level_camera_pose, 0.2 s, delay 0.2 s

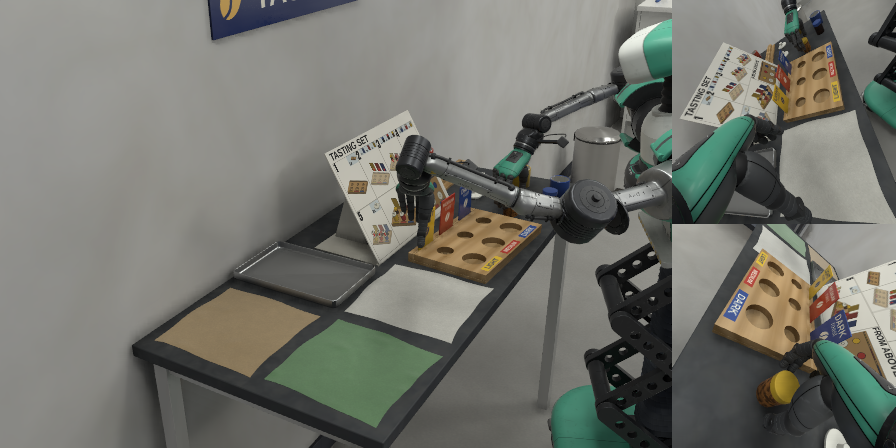R 462 812 1880, -1 100 0, -76 0 -65, 64, tips 15 7 125, 23 86 126, 6 86 125, -10 41 66, -21 39 59. L 160 654 1374, 0 100 0, -16 0 -99, 96, tips 15 12 123, 21 -106 124, 4 -106 125, -13 -107 122, -28 -104 102. Base. Camera 1676, -1 42 91, 100 3 0
R616703720499600500424500435064t500500500i500500500m500500500r500500500l500500500 L540664593500600500484500401096t500500500i500500500m500500500r500500500l500500500 B500500500

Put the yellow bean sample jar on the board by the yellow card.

R616703720499600500424500435054t500503500i500492500m500492500
